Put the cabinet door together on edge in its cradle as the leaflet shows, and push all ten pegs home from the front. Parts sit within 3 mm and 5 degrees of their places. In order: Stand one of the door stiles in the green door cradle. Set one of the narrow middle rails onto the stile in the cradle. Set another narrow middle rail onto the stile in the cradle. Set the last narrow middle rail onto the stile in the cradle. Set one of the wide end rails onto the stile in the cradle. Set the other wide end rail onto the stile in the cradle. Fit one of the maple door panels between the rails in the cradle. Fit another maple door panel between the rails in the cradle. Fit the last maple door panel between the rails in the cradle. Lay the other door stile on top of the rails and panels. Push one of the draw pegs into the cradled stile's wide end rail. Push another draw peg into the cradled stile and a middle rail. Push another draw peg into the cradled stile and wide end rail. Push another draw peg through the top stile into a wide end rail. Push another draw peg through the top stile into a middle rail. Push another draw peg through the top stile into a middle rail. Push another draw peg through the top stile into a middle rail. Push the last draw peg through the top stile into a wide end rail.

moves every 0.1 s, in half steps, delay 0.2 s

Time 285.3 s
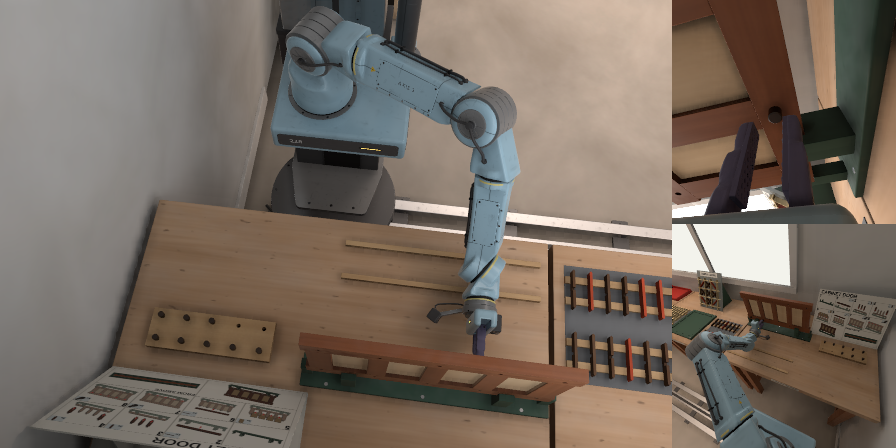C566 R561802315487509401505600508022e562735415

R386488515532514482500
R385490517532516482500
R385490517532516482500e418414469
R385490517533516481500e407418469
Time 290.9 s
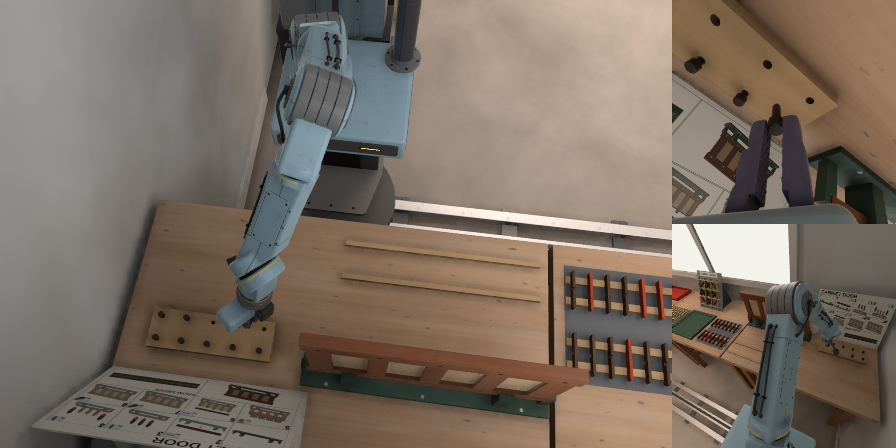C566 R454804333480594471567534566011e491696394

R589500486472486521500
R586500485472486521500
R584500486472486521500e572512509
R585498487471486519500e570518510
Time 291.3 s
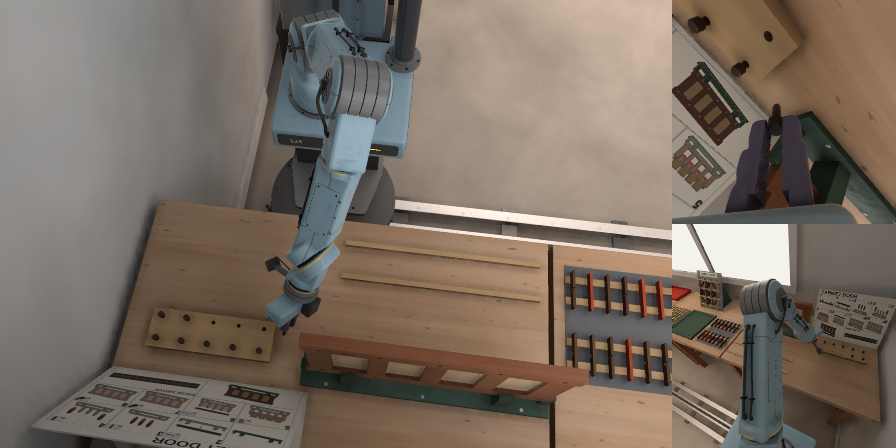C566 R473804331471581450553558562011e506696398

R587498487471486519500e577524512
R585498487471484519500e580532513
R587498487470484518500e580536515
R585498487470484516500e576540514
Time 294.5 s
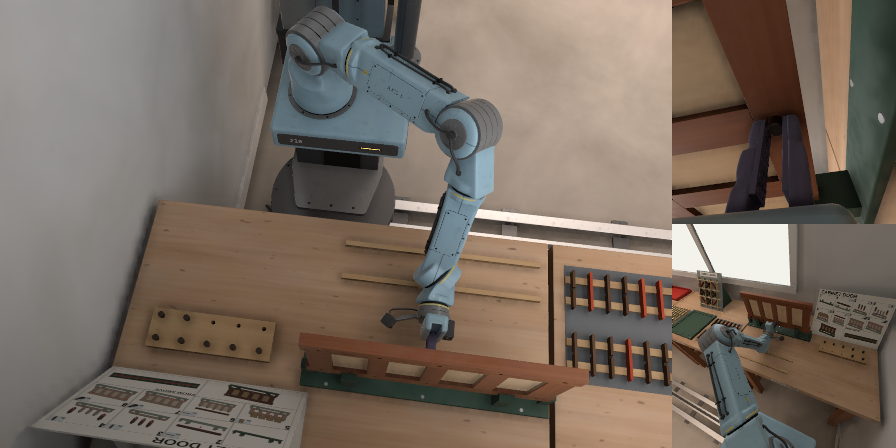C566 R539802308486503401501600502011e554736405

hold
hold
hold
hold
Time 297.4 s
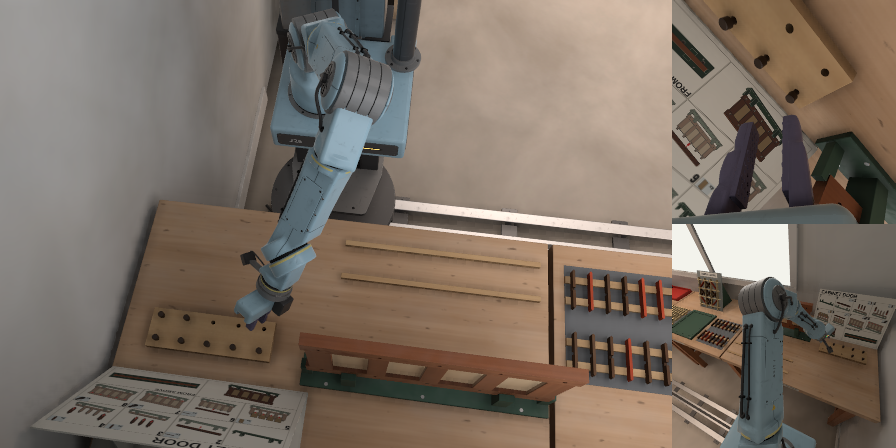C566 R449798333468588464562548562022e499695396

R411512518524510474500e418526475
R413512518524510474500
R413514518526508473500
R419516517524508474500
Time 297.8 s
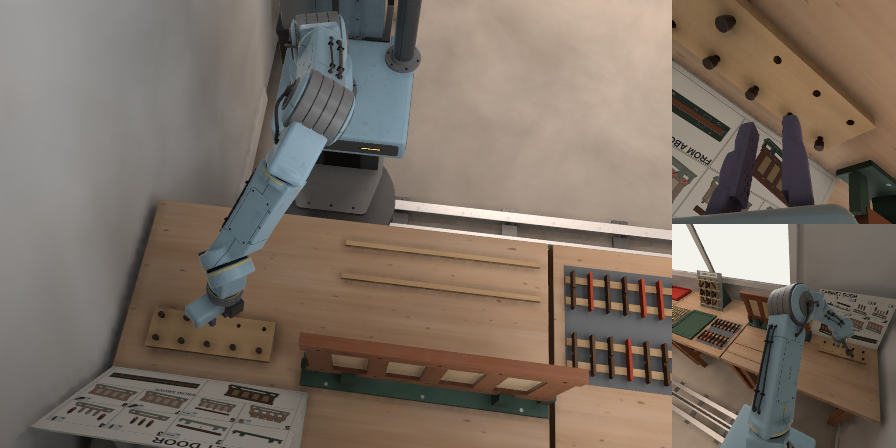C566 R430801336484597484574522564022e482701390

R429522516519508478500
R453528511512506487500
R480530503506502493500
R497520499
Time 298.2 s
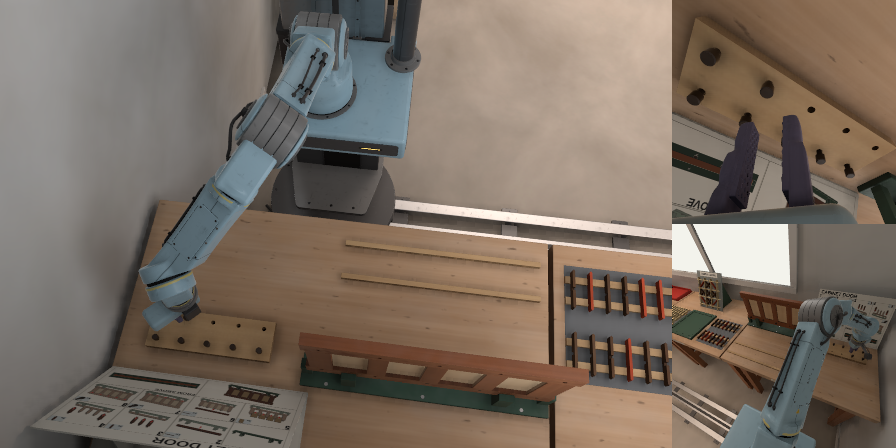C566 R415805339499600499579502562022e465711387

hold
hold
hold
R503522501499502498500
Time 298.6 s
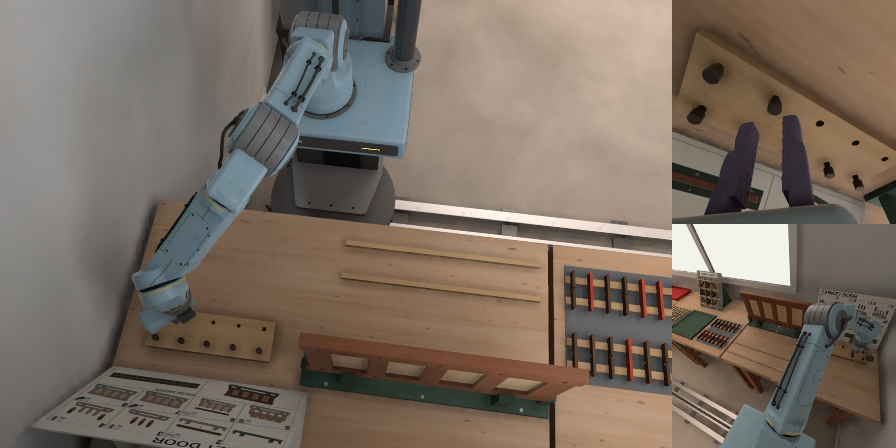C566 R414808339500600500578500562022e463713386

R503542501
R497534499
R496514495e500516494
hold
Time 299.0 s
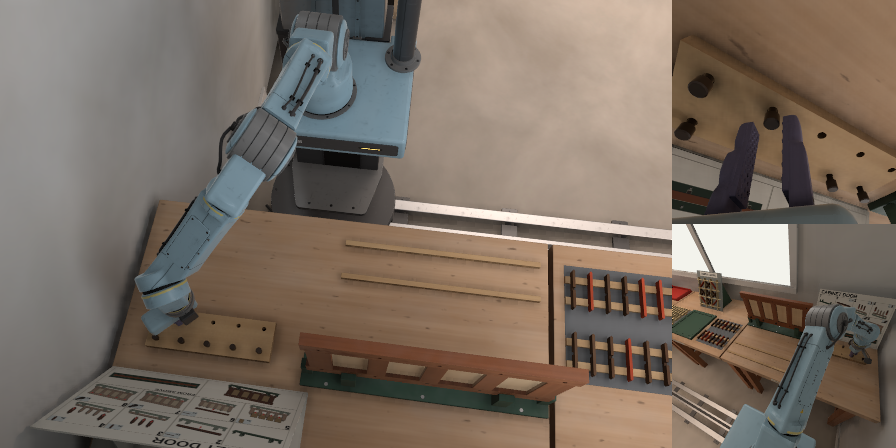C566 R414814339501600500579499561022e462716385

hold
hold
R500500500500500500479
R500500500
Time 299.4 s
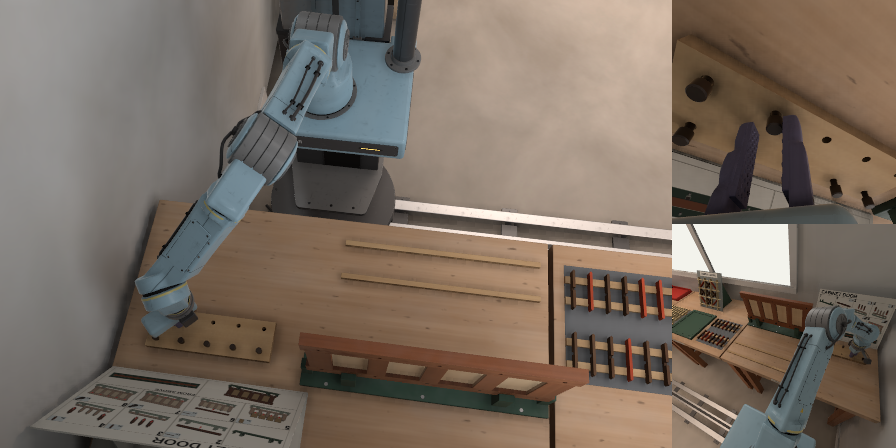C566 R414814339501600500579500561022e462717384

hold
hold
hold
hold
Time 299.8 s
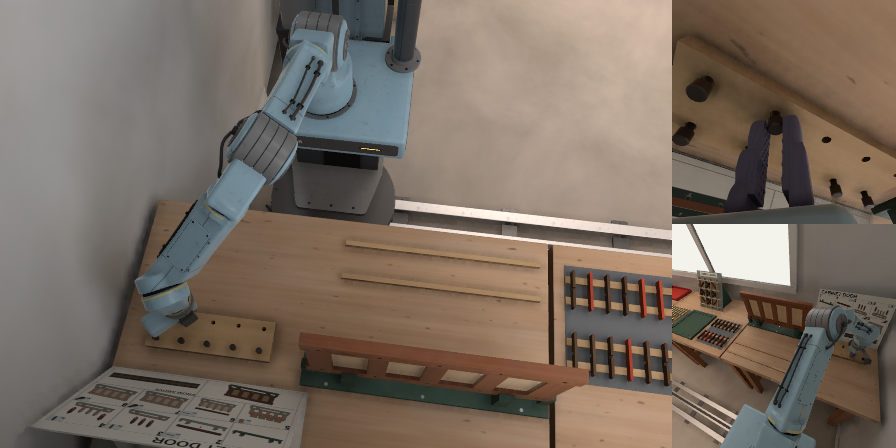C566 R414814339501600500579500561012e462717384

R500488500
R500464500
R500450500
R500452500
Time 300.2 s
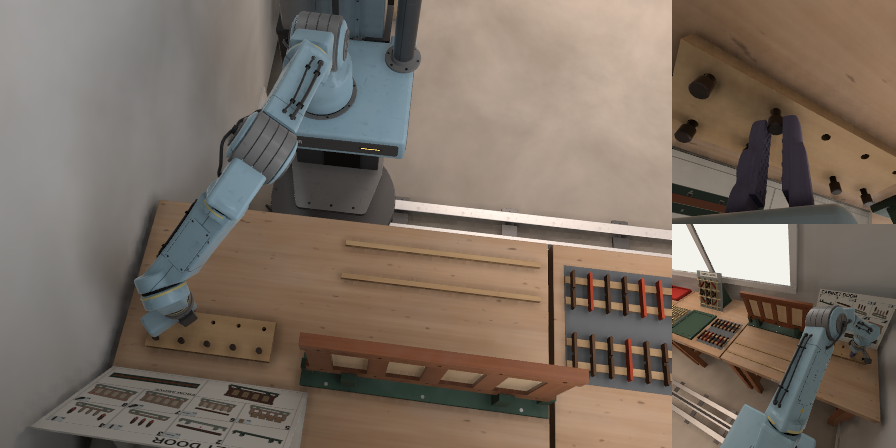C566 R414811339501600500579500561011e463715385

R498470501
R500486500
hold
hold
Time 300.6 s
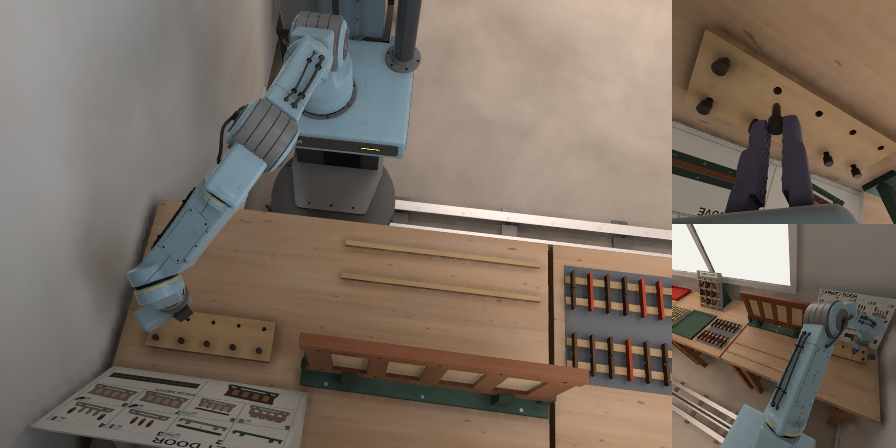C566 R414803339501600500579500561011e463711387

hold
R525502497494498507500
R551502494489496515500
R573500490484494521500e583466505
R583502488481492524500e593466508
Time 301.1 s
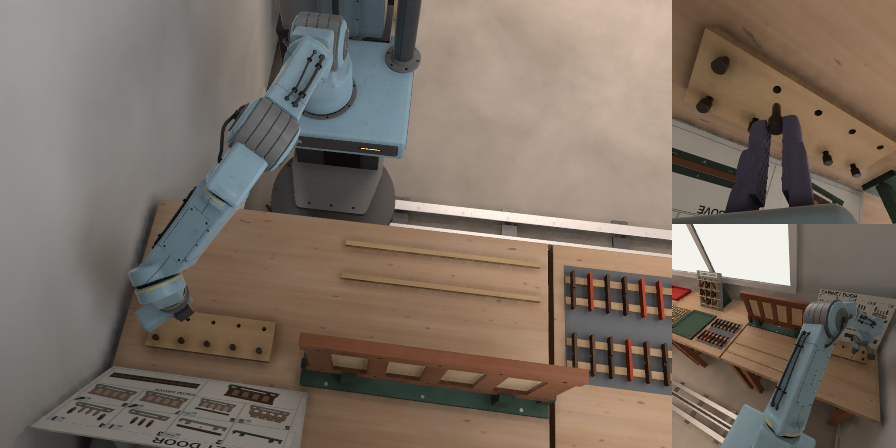C566 R417804338498600497578504562011e469708388

R589502488478492525500e594466516
R594502488476490526500
R594502488476490526500
R593502486475488524500
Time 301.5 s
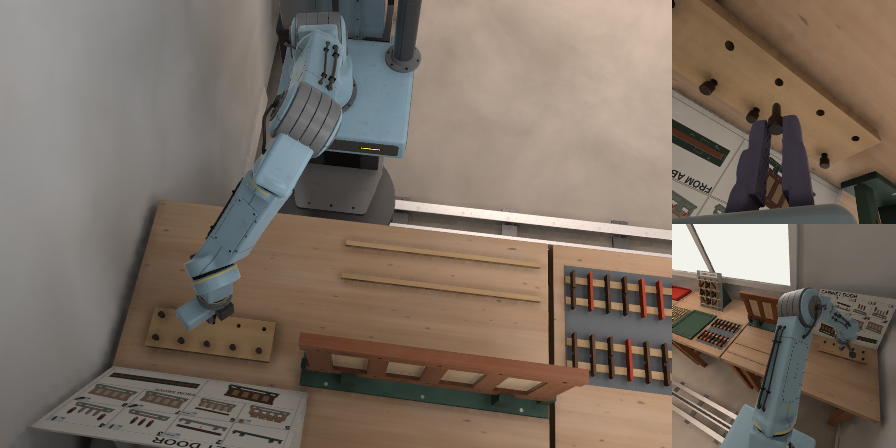C566 R436804336481596481572527564011e488701391

R589500486473488525500
R587500487472486523500
R582500486472486521500
R579500488472486521500
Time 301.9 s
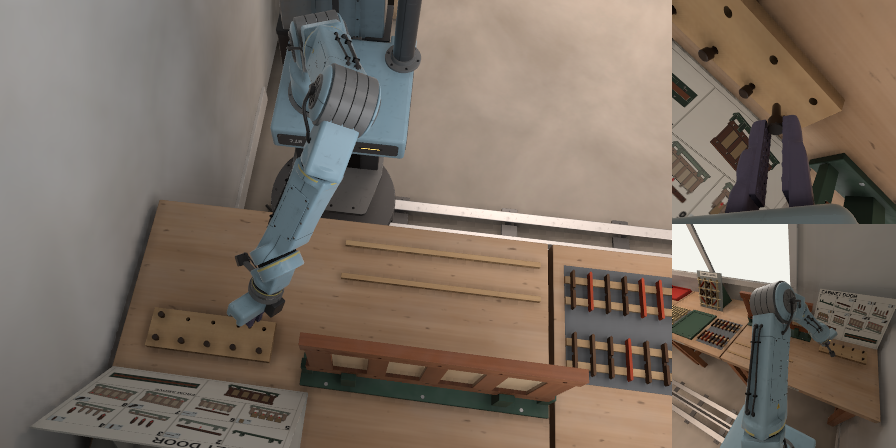C566 R456805334467586461560552561011e500696396

R577498488471484519500e526506501
R574498487471482519500e527512498
R568498487470482518500
R568500487472482517500
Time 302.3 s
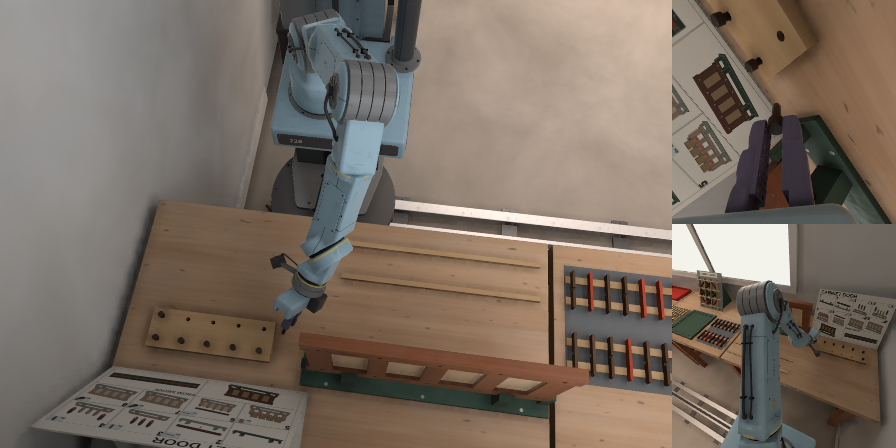C566 R473804332461569440544572554011e507697396

R564498489471480515500
R560498490471480513500
R559498491471480513500
R559498491471480515500
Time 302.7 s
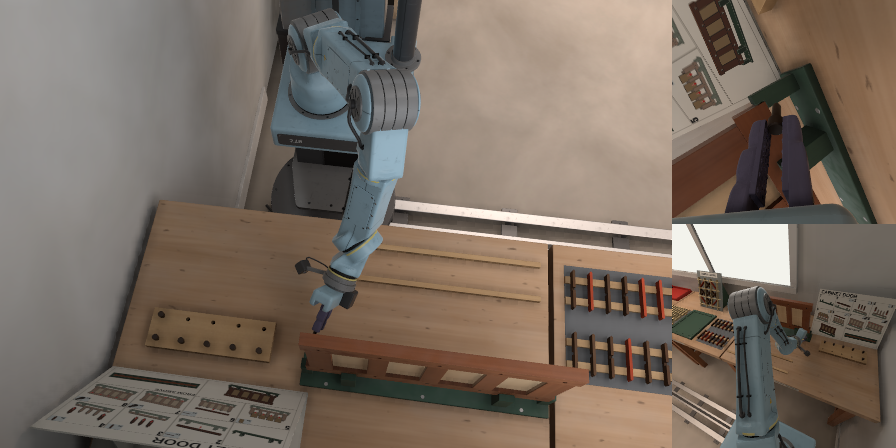C566 R487804330463550421528587542011e517703396

R559498491471478515500
R559496493471478513500e545548496
R559496493469480514500e546550498
R559498491469480514500e547556500
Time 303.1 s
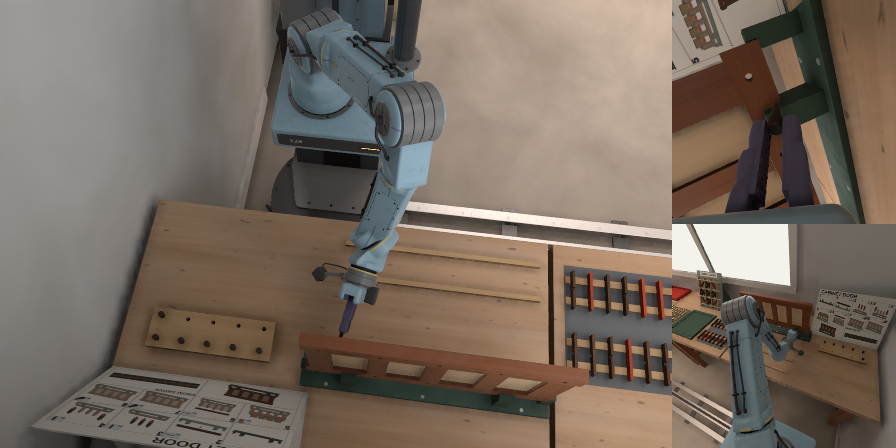C566 R500803328473528408514596525011e527713395

R552498480473482512500e538554499
R544498469476484511500
R526498462484488508500
R508500465
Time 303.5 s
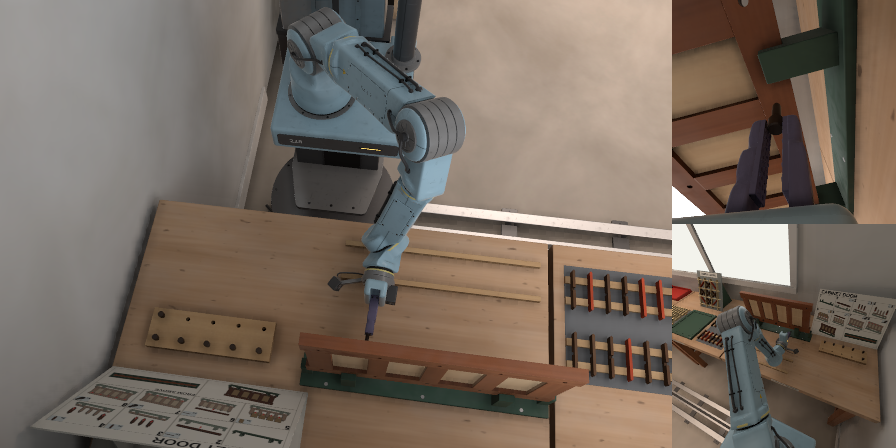C566 R512803325484506401503600505011e535724395

R499500479
hold
R500500500
hold
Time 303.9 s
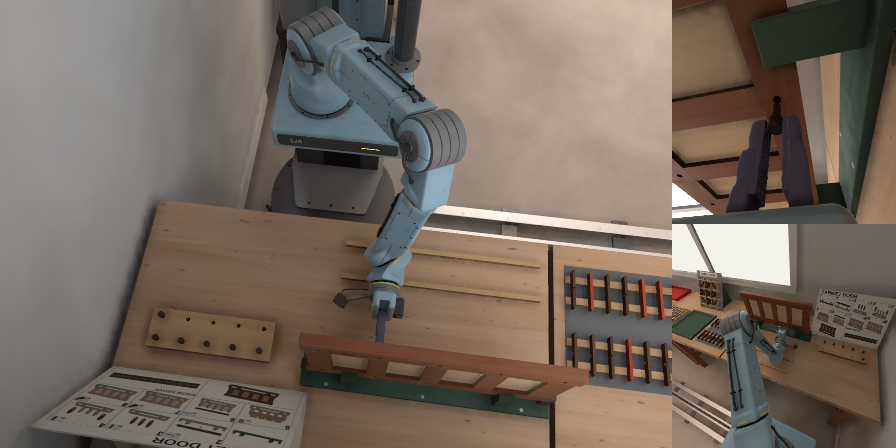C566 R514802319488500401500600500011e535727394

R499500498
R501500491502500499500
R500500483503500497500
R497500482
R498500484
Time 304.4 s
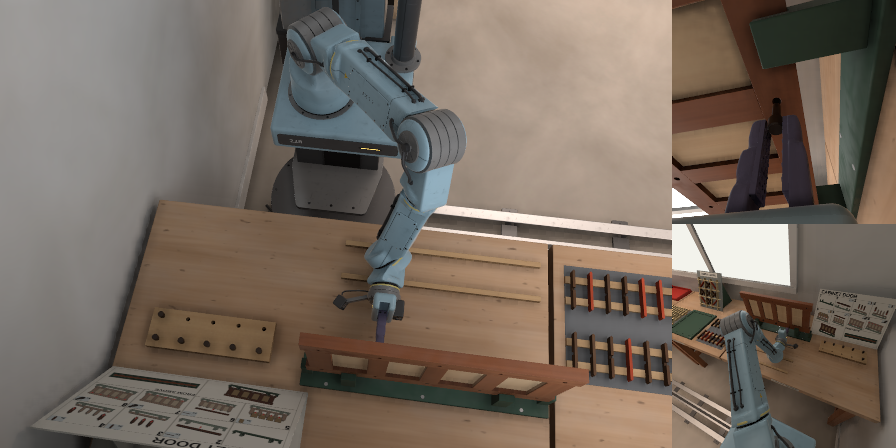C566 R514802317488501401501600501011e534726393

R497500482
R495500476
R496500478
R496500484
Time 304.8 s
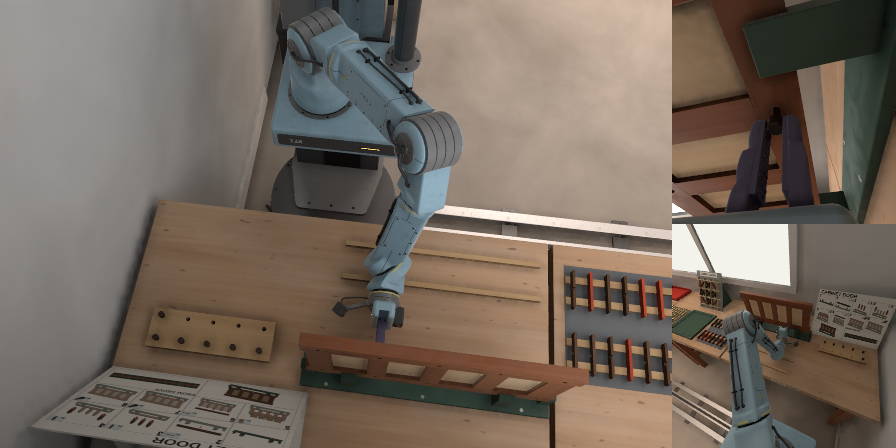C566 R514802313488502401502600502011e533727392

R498500490
R499500496
hold
hold
R499500496500500500514
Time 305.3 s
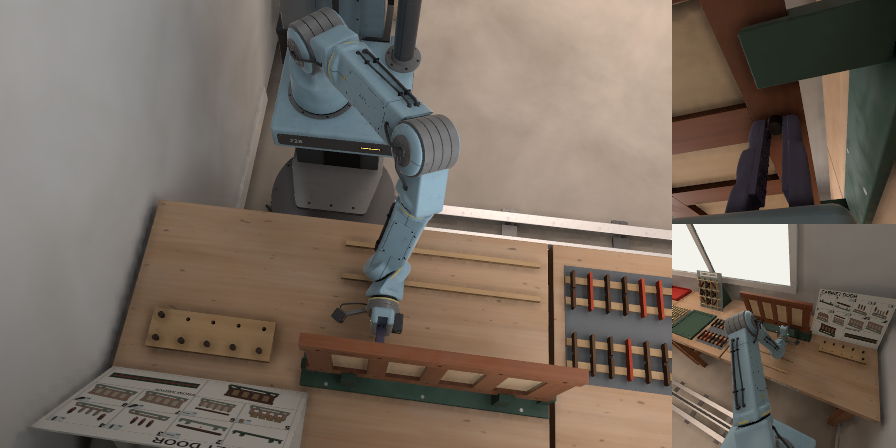C566 R514802311488502401501600501011e532727392

R499500496500500500510
hold
hold
hold
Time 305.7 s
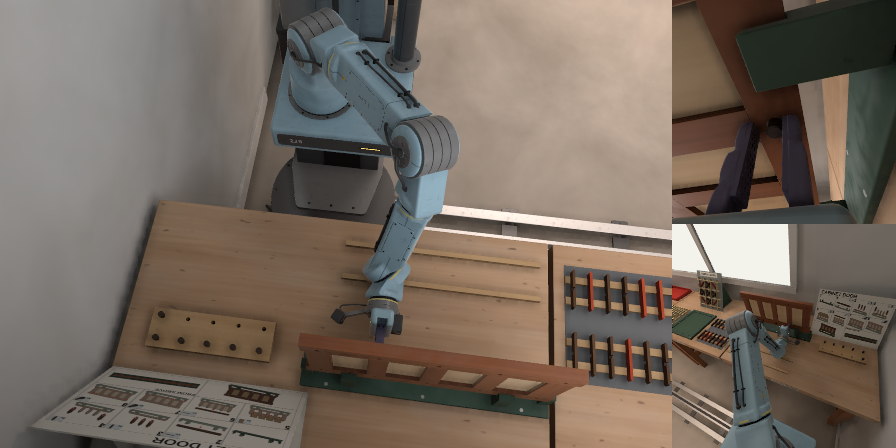C566 R513802311488502401501600501022e532728391

hold
hold
R500502500
R501506502
R503506514
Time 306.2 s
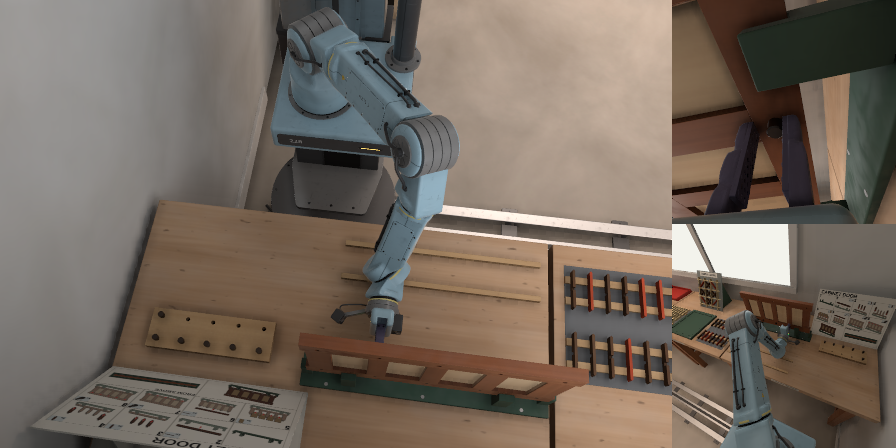C566 R513802311488502401501600501022e532728391

R502502529
R494498547506504498500
R479498557511508496500e498466511
R451500546519514493500e478458504
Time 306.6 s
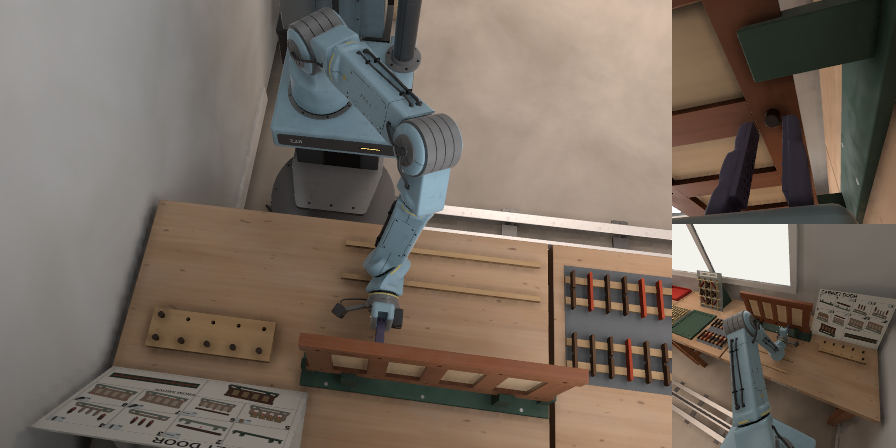C566 R513803317487503401502600503022e534726393

R426502525524518491500e456450497
R413502513528520489500
R413502513529520487500
R416502514529520487500
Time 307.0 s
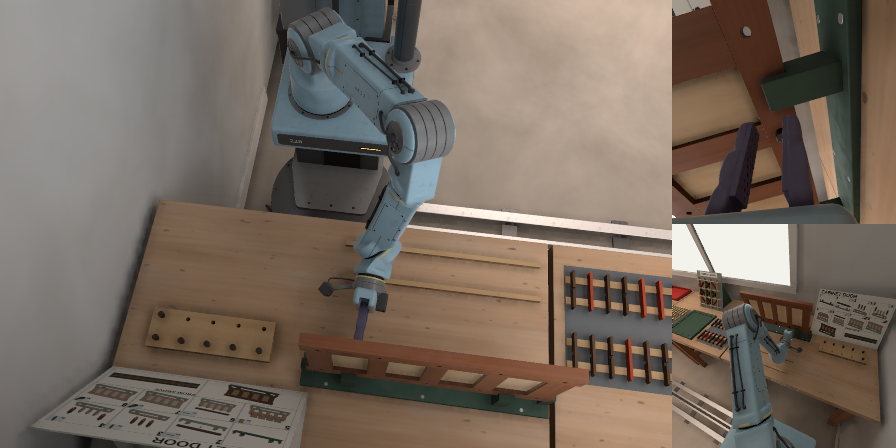C566 R499803324476521405509598519022e526716393

R418502514529520487500
R416500514531520486500
R416502514531520486500e433456504
R416502516529518487500e431462504
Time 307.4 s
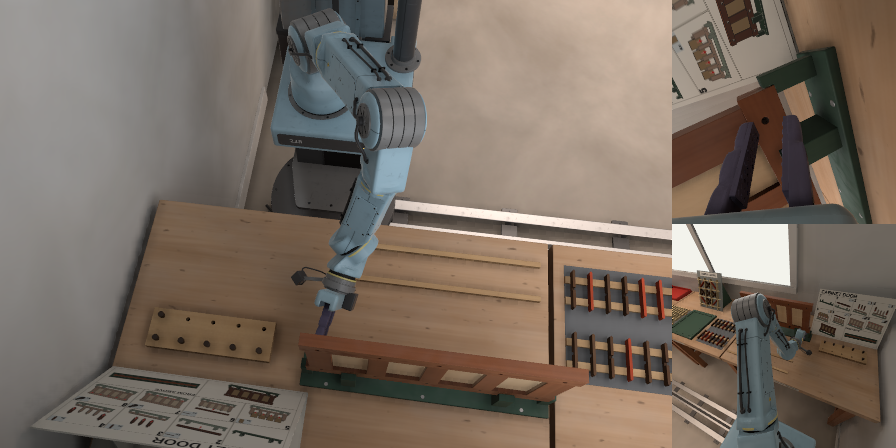C566 R481804326466544417523590538022e513706393

R414500515529518485500e434466506
R415500517529518485500e438470506
R415500517530518484500
R415500517530516482500
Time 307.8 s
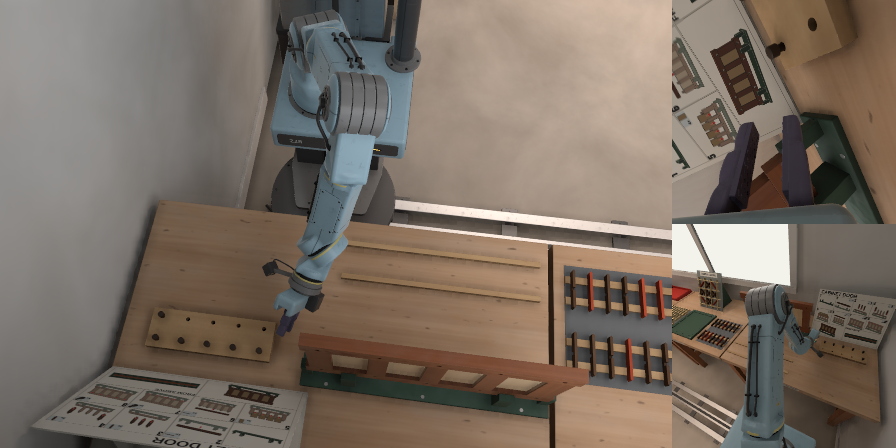C566 R462804330462564433538577552022e498698394

R415500517527516481500
R413500518527516481500
R415500517528514479500
R415500517528514477500
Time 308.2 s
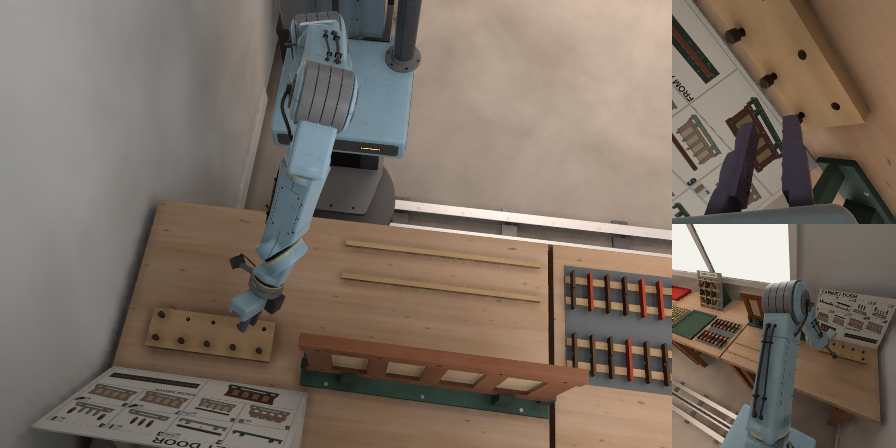C566 R444804333464581453553559561022e486695394

R413498518528514477500
R415498519527512475500
R417498518524510474500e426524496
R417500518524510474500
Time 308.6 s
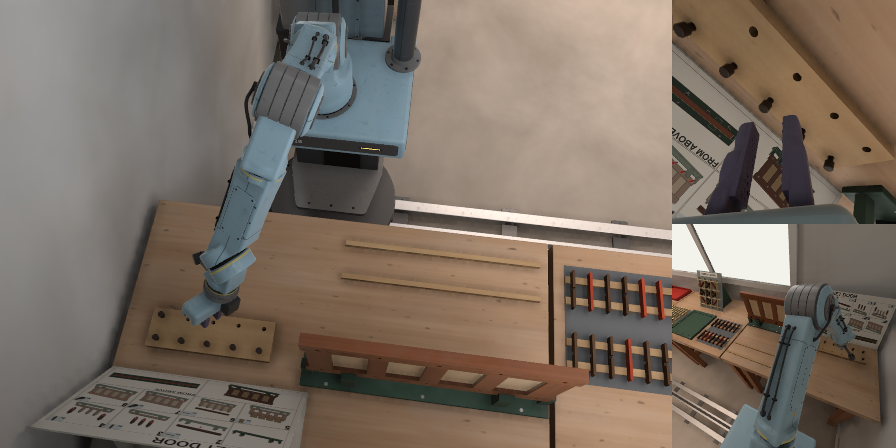C566 R425804336476594475567535565022e471697394

R418500516524512474500
R421502517522512475500
R429508516519510478500
R457520510514506486500
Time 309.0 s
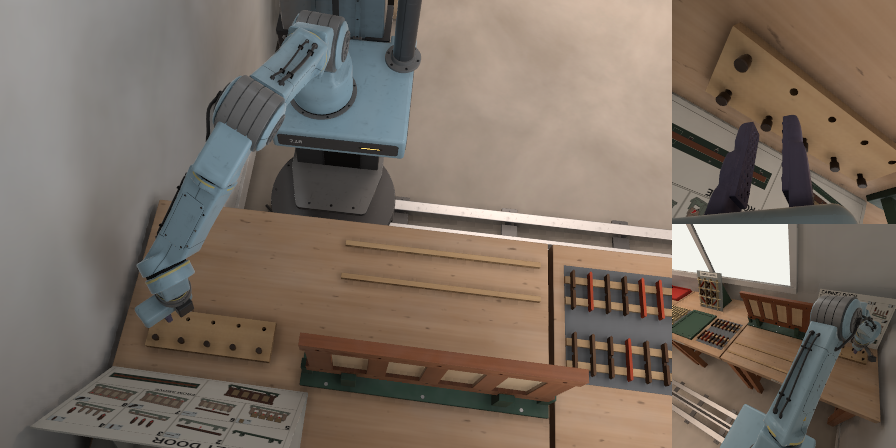C566 R407803340493600493577510564022e454706392

R482528504506502493500
R496520501
hold
R502500499500500500500
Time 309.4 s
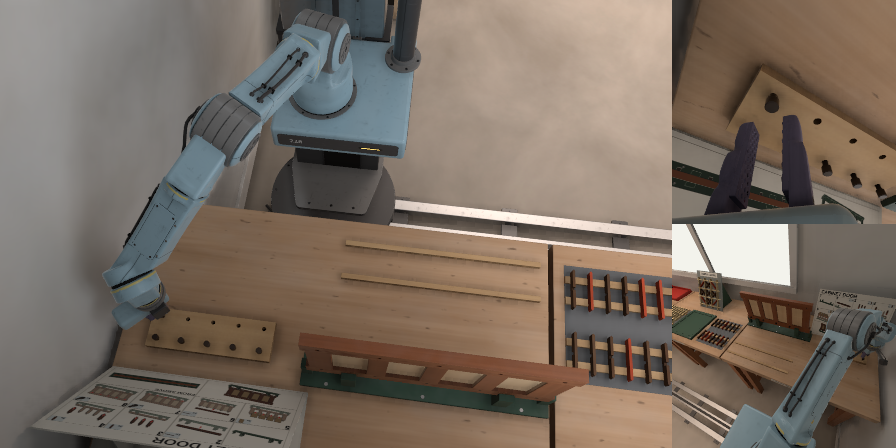C566 R401808341500600500579500562022e447713391

hold
hold
R498522501
R497542499499502498500
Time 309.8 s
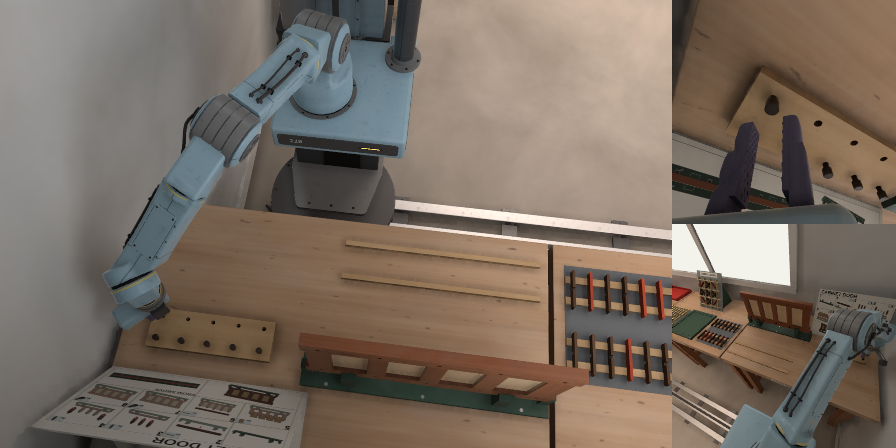C566 R401808341500600500579500562022e447713391

R497534497
R494512496
hold
hold
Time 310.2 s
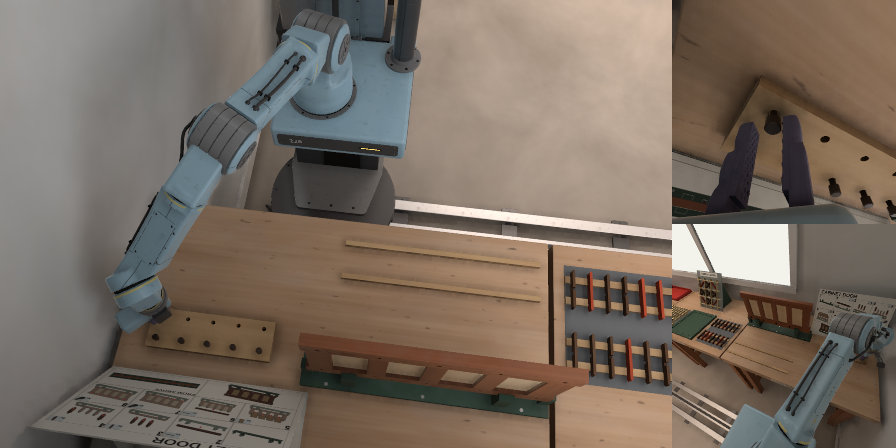C566 R400814340501600499579500561022e445718390

R500500500500500500479
hold
hold
hold
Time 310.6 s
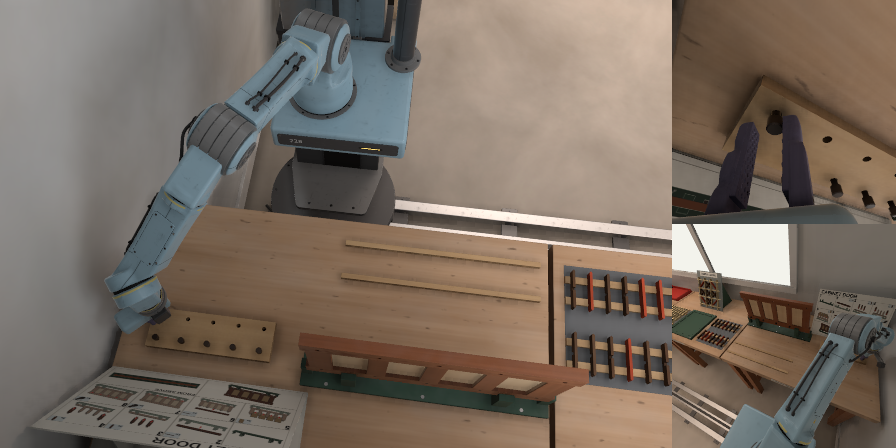C566 R400814340501600500579500561022e445718390

hold
hold
hold
hold
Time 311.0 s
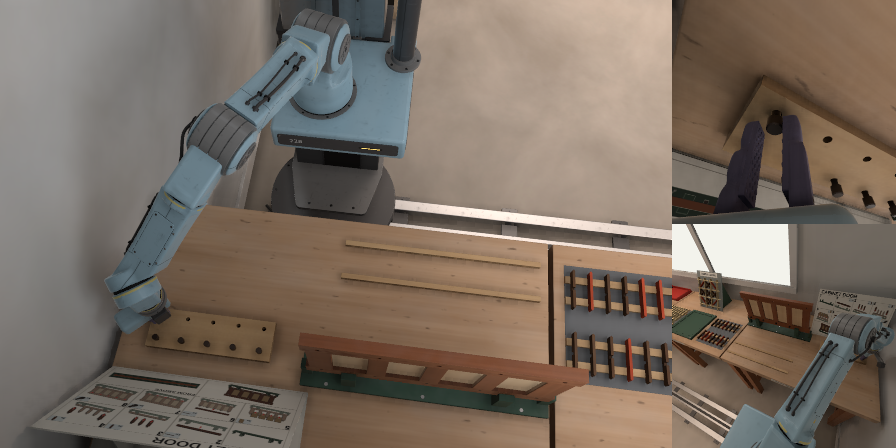C566 R400814340501600500579500561012e445718390

hold
hold
R500496500
R500478500
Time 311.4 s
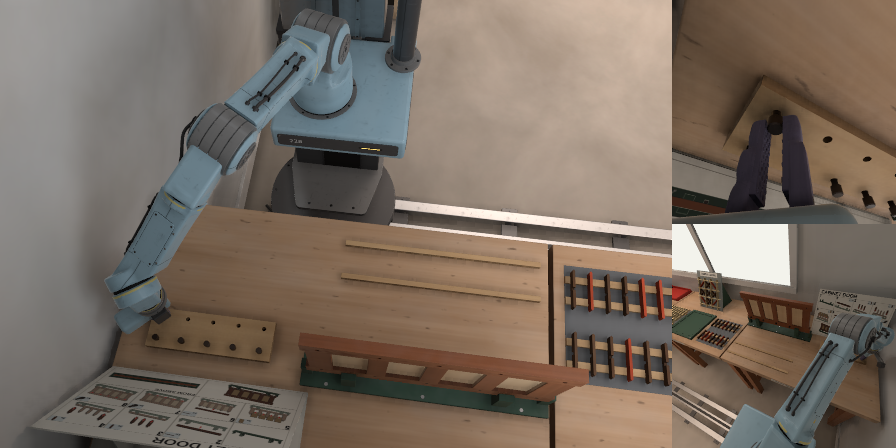C566 R400814340501600500579500561011e445718390

R500456500
R500450500
R500458500
R498478501
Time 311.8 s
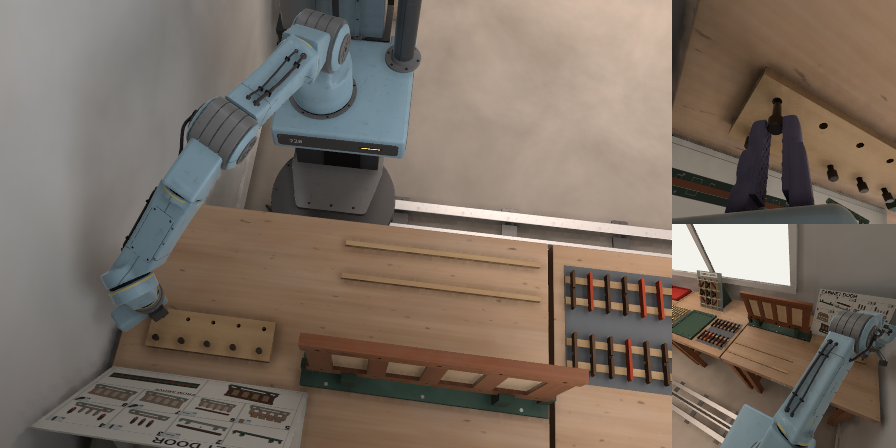C566 R400806340501600499579500561011e446713391

hold
hold
hold
R516500498491496505500e522482500
R535502496485494512500
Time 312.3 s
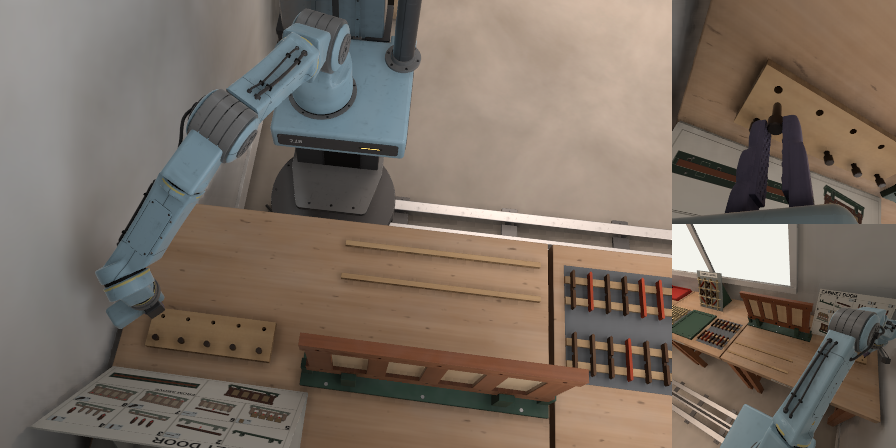C566 R400804340501600500579500561011e446712392

R547500493480492516500
R548502491478490517500
R556502490477490517500
R562500490474490521500
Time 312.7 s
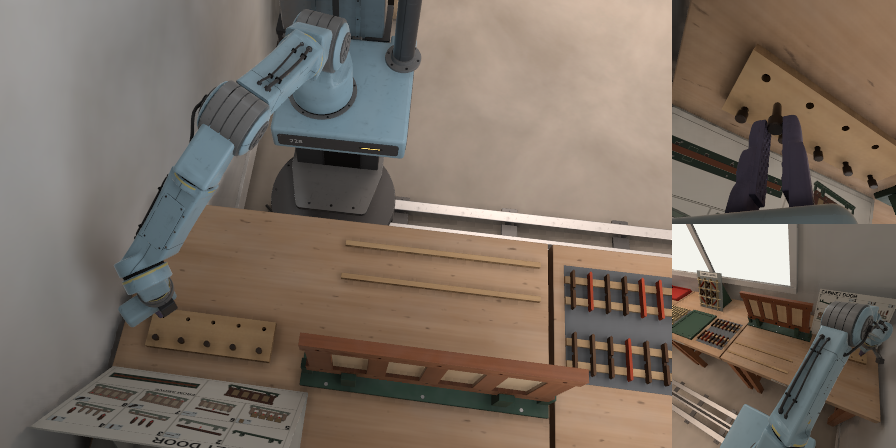C566 R407804339492599488575514564011e455703394

R565500491472488521500
R563500491472488521500
R564500489472488521500
R566500488472486521500
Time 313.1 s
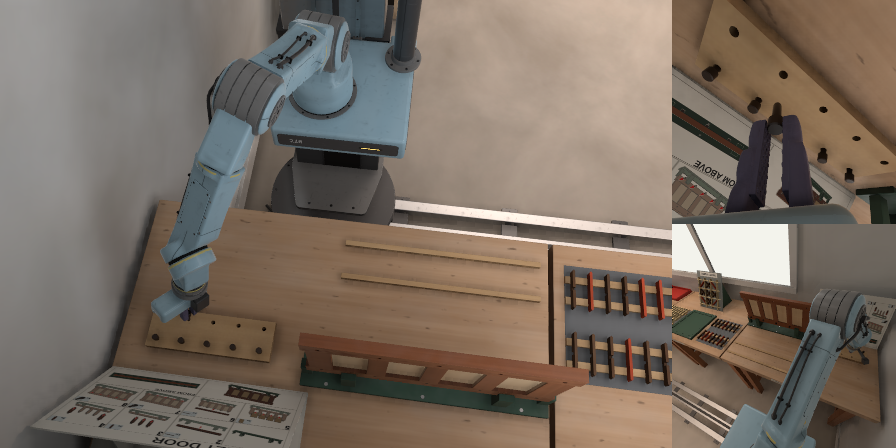C566 R420804337480592467566537565011e460695398

R564500489471486519500
R562500490471486519500e488500502
R567498490471486519500e498508494
R567498490471486519500
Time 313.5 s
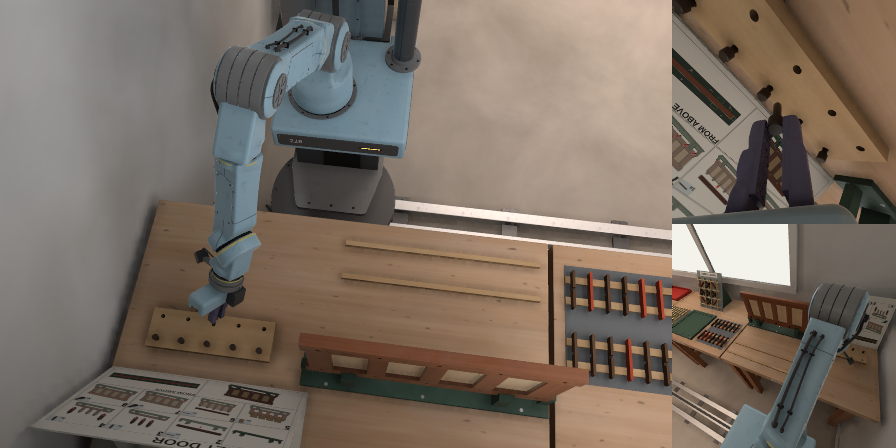C566 R435804335471579446553560560011e459693400

R567498490470486518500
R569498489468486518500
R569498489468484518500
R567498490470484518500
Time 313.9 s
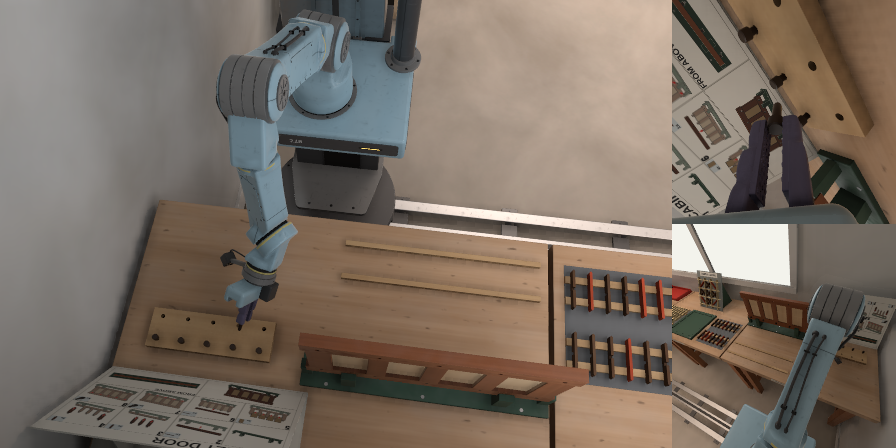C566 R449804334468561428538578549011e464697396

R567500490470484518500e528542466
R567498490470482518500e528546466
R569498491470482516500e530550465
R569498491470482516500e532552467
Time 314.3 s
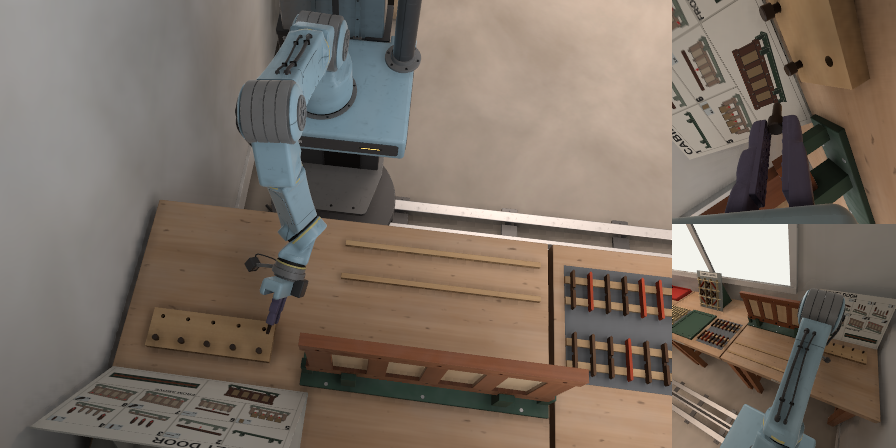C566 R464803332471540413522591534011e470705389

R567500492470482516500e531556469
R567500490470482516500e530556472
R563498479471484515500e527554475
R552498468475486514500
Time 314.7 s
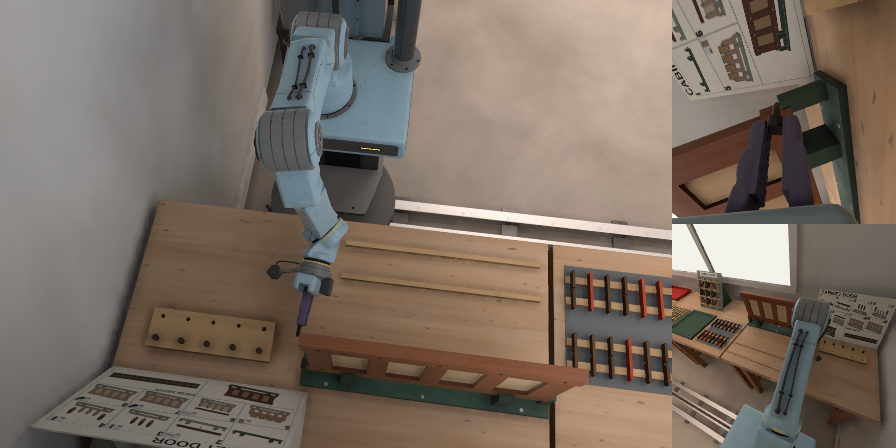C566 R479803331480516403508599515011e477716383

R529500464486490507500
R508502465495496504500
R500500477
hold
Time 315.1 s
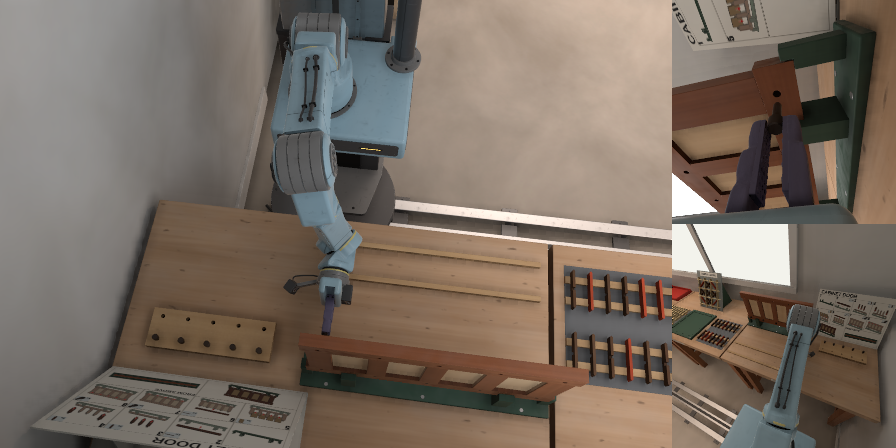C566 R488802325488501401500600501011e481722380

hold
hold
R498498490497498499500
R497498482
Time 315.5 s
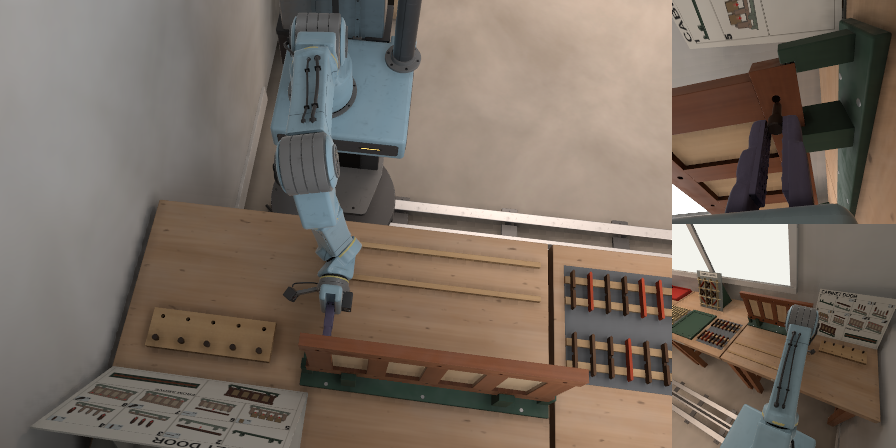C566 R488802323488501401500600501011e481722380

R497498482499498498500
R498498484
R497500480
R495502476
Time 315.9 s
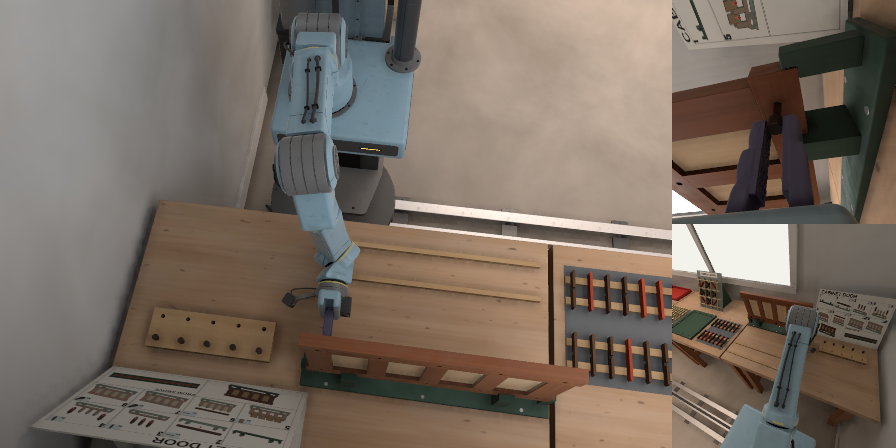C566 R487802319490500401501600499011e481723380

R496500478
R496500484
R496500491
hold
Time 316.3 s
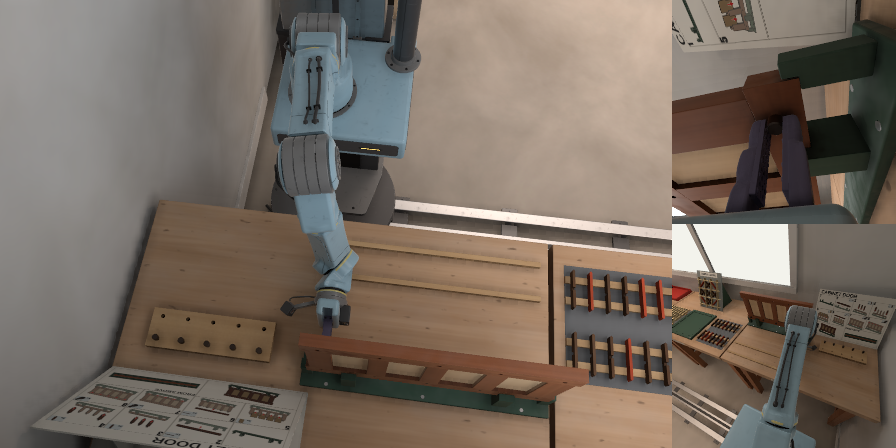C566 R487802315490500401501600499011e482723380

hold
hold
R499500496500500500514
R499500496500500500510
hold
